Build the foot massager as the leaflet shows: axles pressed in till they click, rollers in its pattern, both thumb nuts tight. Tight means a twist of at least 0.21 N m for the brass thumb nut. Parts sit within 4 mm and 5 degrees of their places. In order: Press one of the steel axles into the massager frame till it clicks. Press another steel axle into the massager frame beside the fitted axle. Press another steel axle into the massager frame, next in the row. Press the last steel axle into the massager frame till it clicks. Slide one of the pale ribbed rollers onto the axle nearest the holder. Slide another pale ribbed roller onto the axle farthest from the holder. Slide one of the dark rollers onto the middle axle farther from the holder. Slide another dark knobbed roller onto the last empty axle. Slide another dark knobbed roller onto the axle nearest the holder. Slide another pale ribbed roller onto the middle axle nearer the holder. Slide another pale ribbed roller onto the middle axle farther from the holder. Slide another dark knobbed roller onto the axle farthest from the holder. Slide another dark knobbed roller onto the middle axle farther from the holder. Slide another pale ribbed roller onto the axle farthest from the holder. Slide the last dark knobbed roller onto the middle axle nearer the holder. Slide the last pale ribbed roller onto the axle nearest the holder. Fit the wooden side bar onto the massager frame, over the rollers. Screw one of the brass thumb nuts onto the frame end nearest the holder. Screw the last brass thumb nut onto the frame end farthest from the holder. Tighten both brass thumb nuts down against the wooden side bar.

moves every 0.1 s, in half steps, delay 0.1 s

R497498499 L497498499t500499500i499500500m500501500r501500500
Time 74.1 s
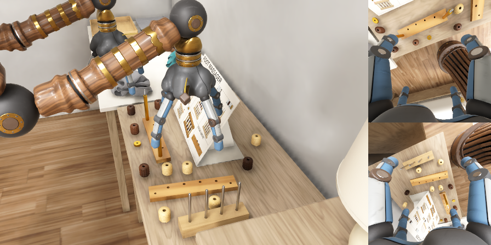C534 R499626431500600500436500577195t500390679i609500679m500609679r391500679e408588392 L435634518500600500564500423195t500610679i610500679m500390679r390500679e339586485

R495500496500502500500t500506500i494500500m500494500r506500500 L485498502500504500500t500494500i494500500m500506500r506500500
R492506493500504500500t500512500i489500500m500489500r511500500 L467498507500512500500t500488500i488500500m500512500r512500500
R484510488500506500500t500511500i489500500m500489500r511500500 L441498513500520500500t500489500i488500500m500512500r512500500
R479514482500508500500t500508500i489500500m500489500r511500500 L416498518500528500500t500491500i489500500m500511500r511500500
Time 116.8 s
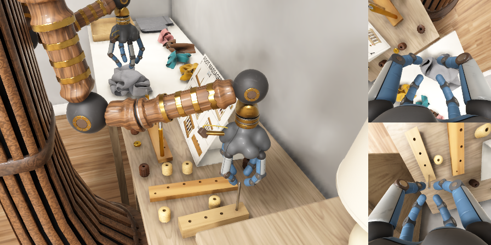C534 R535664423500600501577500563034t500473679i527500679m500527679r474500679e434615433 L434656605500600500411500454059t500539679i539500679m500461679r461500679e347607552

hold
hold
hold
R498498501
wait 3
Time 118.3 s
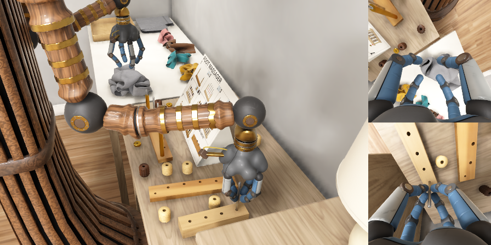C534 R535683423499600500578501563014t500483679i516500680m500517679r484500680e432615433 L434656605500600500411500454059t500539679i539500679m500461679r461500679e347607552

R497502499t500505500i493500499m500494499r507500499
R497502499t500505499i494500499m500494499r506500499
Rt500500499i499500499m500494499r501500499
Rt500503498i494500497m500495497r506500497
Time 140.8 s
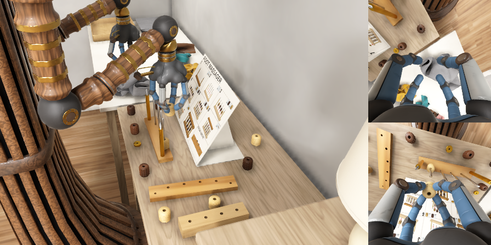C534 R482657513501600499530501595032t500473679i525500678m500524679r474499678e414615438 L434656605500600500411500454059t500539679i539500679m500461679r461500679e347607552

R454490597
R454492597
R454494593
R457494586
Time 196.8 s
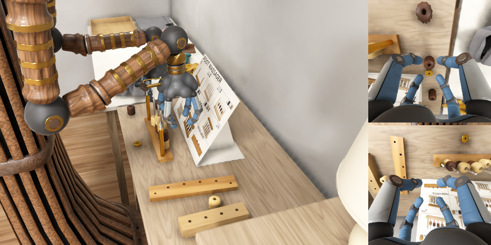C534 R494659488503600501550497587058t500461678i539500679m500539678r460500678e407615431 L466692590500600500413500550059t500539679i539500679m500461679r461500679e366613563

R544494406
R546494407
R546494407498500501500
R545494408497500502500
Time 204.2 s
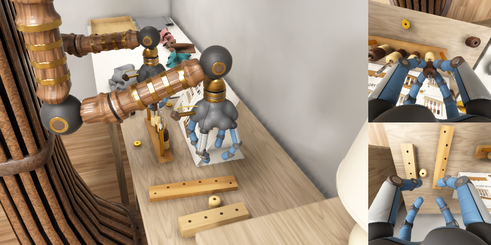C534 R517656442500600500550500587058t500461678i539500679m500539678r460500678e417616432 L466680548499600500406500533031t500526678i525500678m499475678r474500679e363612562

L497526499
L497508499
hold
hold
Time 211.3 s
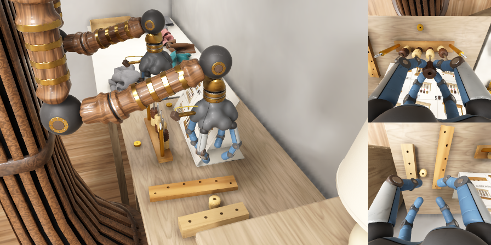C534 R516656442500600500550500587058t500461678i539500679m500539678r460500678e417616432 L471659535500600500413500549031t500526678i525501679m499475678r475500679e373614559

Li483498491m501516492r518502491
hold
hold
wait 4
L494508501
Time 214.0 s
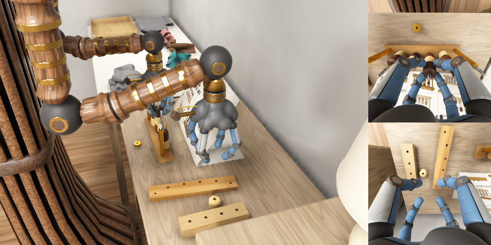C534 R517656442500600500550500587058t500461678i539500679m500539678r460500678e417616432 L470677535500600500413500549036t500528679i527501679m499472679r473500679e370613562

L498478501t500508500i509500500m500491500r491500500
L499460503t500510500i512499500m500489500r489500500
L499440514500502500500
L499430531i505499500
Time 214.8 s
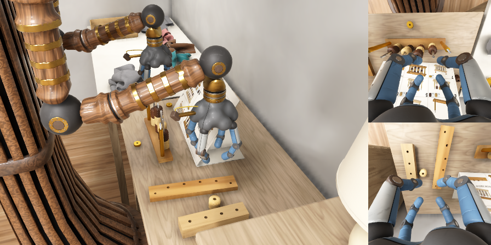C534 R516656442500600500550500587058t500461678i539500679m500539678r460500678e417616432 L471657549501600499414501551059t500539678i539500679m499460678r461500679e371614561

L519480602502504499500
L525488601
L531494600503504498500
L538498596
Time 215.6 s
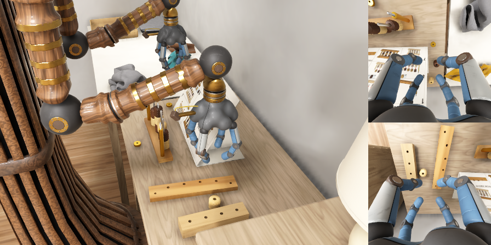C534 R517656442500600500550500587058t500461678i539500679m500539678r460500678e417616432 L487653592501600499417502556059t500539678i539500679m500461678r461500679e392616556

L570498575504504500500
L577498571504504500500
L582498564e617472491
L587498557503504498500
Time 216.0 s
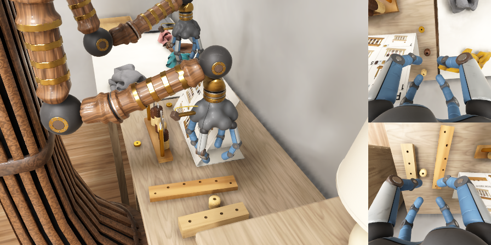C534 R517656442500600500550500587058t500461678i539500679m500539678r460500678e417616432 L506653611501600499419501558059t500539678i539500679m500461678r461500679e423611553

L593498546
L595500538504504500500
L599506525
L600512510503504501500
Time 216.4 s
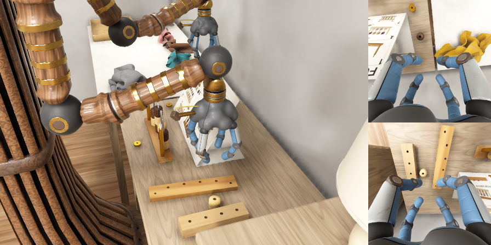C534 R517656442500600500550500587058t500461678i539500679m500539678r460500678e417616432 L527654619500600499421501561059t500539678i539500679m500461678r461500679e445601556

L590520488
L574530468502502499500
L549542452
L525554442503504496500e503498477
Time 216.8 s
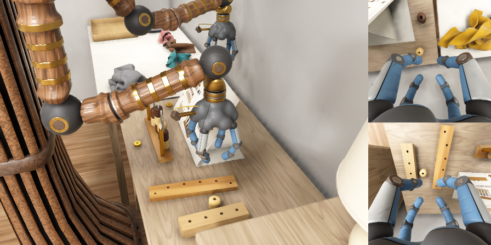C534 R517656442500600500550500587058t500461678i539500679m500539678r460500678e417616432 L542660615499600499422500562059t500539678i539500679m500461678r461500679e455594558

L507570443e489508476
L496584452e485512486
L493594467
L494592481
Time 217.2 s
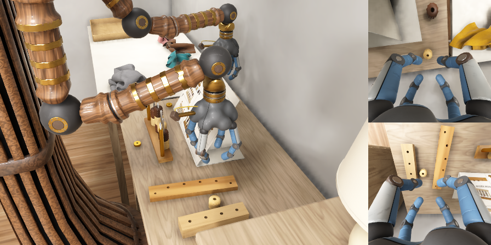C534 R516656442500600500550500587058t500461678i539500679m500539678r460500678e417615432 L544677605499600500423500564059t500539678i539500679m500461678r461500679e454595554

L495570491
L497546495
L498524497
L497508499500502500500
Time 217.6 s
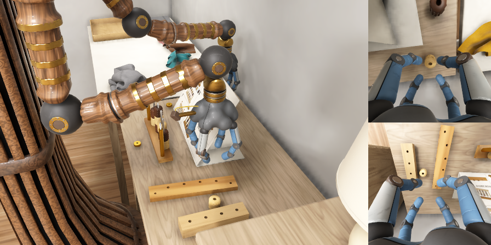C534 R517656442500600500550500587058t500461678i539500679m500539678r460500678e417615432 L544691603500600500423500564059t500539678i539500679m500461678r461500679e453596556

L497500499
hold
hold
hold
L495508503501498497500t500498500i498500500m500502500r503500500
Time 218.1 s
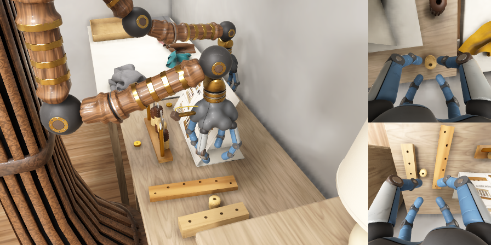C534 R517656442500600500550500587058t500461678i539500679m500539678r460500678e417616432 L544692603499600500423500564059t500539678i539500679m500461678r461500679e454595556

L493520504t500496500i495500500m500504500r505500500
L495530503
L498532501t500496500i495500500m500504500r505500500
L498530501t500496500i495500500m500504500r505500500
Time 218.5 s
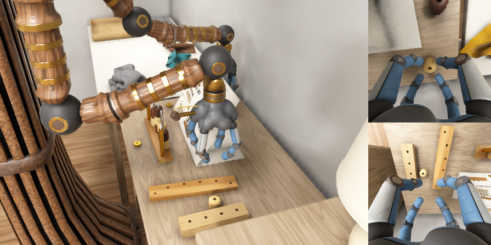C534 R516656442500600500550500587058t500461678i539500679m500539678r460500678e417616432 L543697603500600500423500564052t500536678i535500679m500464678r465500679e454595557

L497524499i495500500m500504500r505500500
L497512499t500496500i495500500m500504500r505500500
L497504499t500496500i495500500m500504500r505500500
Lt500496500i495500500m500504500r505500500
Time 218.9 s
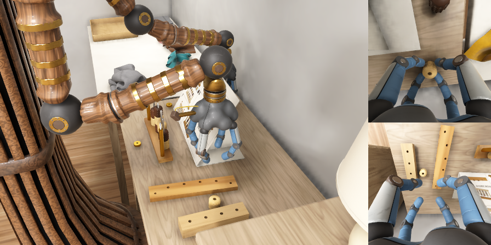C534 R517656442500600500550500587058t500461678i539500679m500539678r460500678e417616432 L543702603500600500423500564043t500531678i529500679m500468678r471500679e455594559

Lt500496501i495500500m500504501r505500500
L498498501t500496501i499500500m500504501r501500500
Lt500496500m500505500
Lt500499499i497500499m500502499r503500499
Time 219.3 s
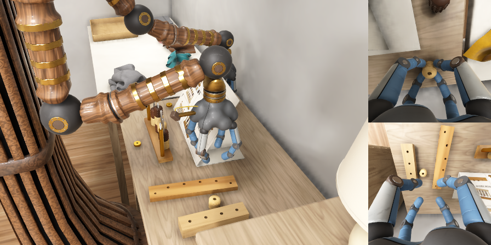C534 R516656442500600500550500587058t500461678i539500679m500539678r460500678e417615432 L543702603501600500423500564035t500526680i527500680m500472680r473500680e455594559

L497496499t500495497i490500496m500508496r510500496
L498480501t500490495i483500492m500514492r516500492
L497460504t500487494i480500490m500519491r520500490
L491440517500498500500
L481430531498496501500i480501490m499517491
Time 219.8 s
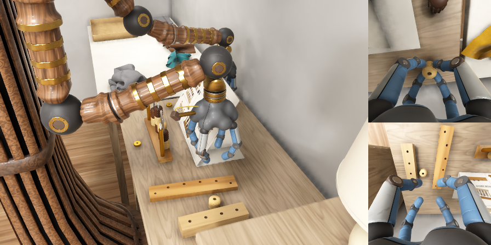C534 R517656442500600500550500587058t500461678i539500679m500539678r460500678e417616432 L543698604501600500423500564031t500525679i526499679m501474678r475500679e454595558

L468430545498496501500
L451438555498494501500e482512501
L431448548498492501500
L415456536501494502500
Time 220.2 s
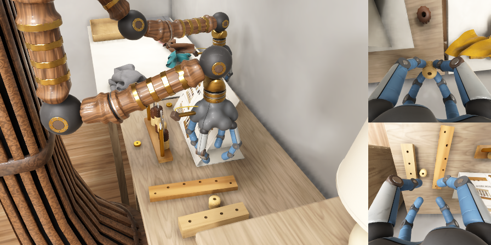C534 R517656442500600500550500587058t500461678i539500679m500539678r460500678e417616432 L537683613501600500421501561031t500525679i526500679m500474678r475500679e449599557

L403464520501494502500
L401470503499492503500
L399476488499492503500
L400478474498492501500
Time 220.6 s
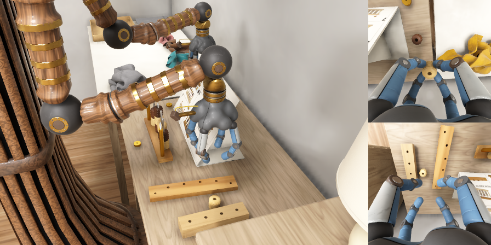C534 R516656442500600500550500587058t500461678i539500679m500539678r460500678e417616432 L517674618501600501417501556031t500525679i526500679m500474678r475500679e433607555

L404480460498492501500
L408480451497492504500
L415480442497492504500
L420480435498492501500
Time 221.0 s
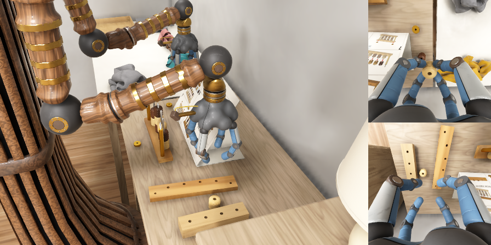C534 R516656442500600500550500587058t500461678i539500679m500539678r460500678e417616432 L497669610501600501414500551031t500525679i526500679m500474678r475500679e408614554

L427480428498492501500
L432480421497492502500
L439480417497492502500
L445480411497492502500
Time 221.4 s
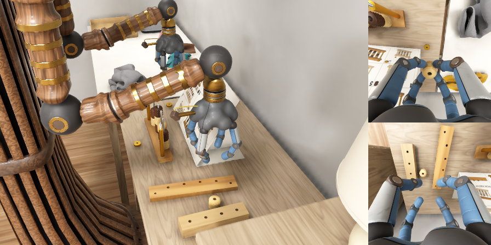C534 R516656442500600500550500587058t500461678i539500679m500539678r460500678e417616432 L481664595501600502411500546031t500525679i526500679m500474678r475500679e385615558

L452480407497492502500e439492518
L460480405497492502500
L467482404497492502500
L472484401498492501500
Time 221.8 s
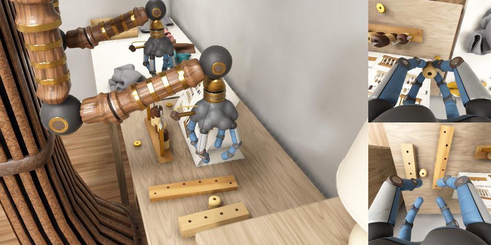C534 R516656442500600500550500587058t500461678i539500679m500539678r460500678e417616432 L471660575501600501408500540031t500525679i526500679m500474678r475500679e370614561

L480488403498492501500
L485492412498494501500
L490500434497496499500t500488494i480502490m499516492r518498491
L494508457497496499500
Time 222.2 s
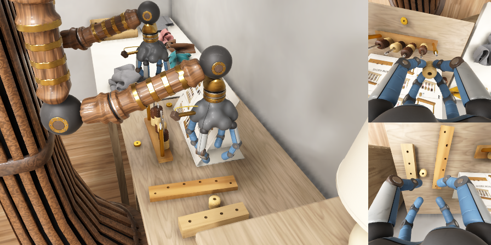C534 R516656442500600500550500587058t500461678i539500679m500539678r460500678e417616432 L466657554501600501406500535031t500525679i526500679m500474678r475500679e365613562

L495512480
L497510495498500501500t500492496i486502493m499511495r513499494
L498506501t500491496i485502493m499512495r514499494
L498504501r514499493
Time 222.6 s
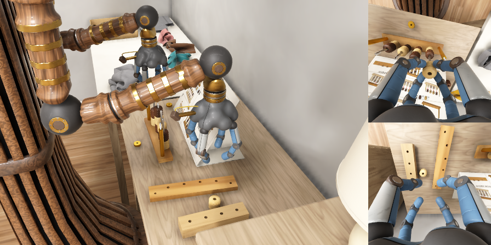C534 R517656442500600500550500587058t500461678i539500679m500539678r460500678e417616432 L466659548501600501406500533031t500525679i526500679m501474678r475500679e365612562

Lm499512494
hold
hold
L496508500
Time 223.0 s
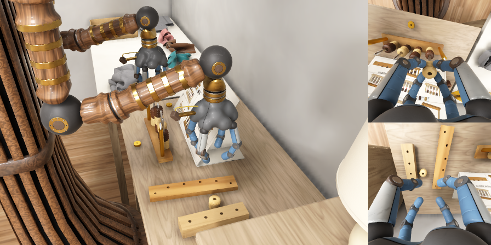C534 R517656442500600500550500587058t500461678i539500679m500539678r460500678e417616432 L466660548500600500406500533032t500525679i526500679m501474679r475500679e365612562

L495518498
L495520498
L496520500
L498536501
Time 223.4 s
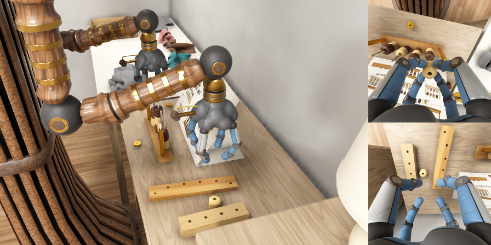C534 R517656442500600500550500587058t500461678i539500679m500539678r460500678e417616432 L465663548500600500406500533032t500525679i526500679m501474679r475500679e364612562

L497552499
L497556499t500490495i484502492m499513494r515498493
L497548499t500489495i482502491m499515493r517499492
L497528499t500488494i480502490m499517492r519499491
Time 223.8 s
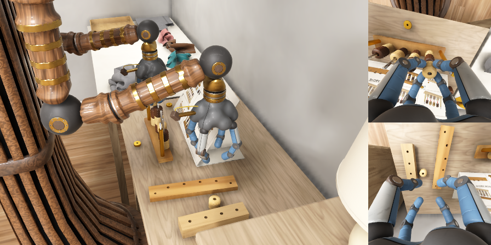C534 R517656442500600500550500587058t500461678i539500679m500539678r460500678e417616432 L465674548500600500406500533032t500525679i526500679m501474679r475500679e362612562

hold
hold
Lr519499490
Lt500491496i485501493m499513494r514499493
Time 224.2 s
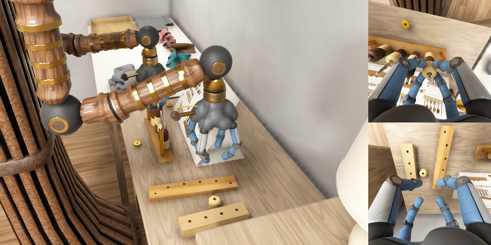C534 R517656442500600500550500587058t500461678i539500679m500539678r460500678e417616432 L465677548500600500406500533031t500525679i526500679m501474679r475500679e362612562

L499500498t500497499i495501498m500504498r505500498
Lt500501500i501500500m500499500r499500500
Lt500501500i501500500m500499500r499500500
L498498501t500502500i502500500m500499500r498500500
L498496501t500502499i502500499m500498499r498500499
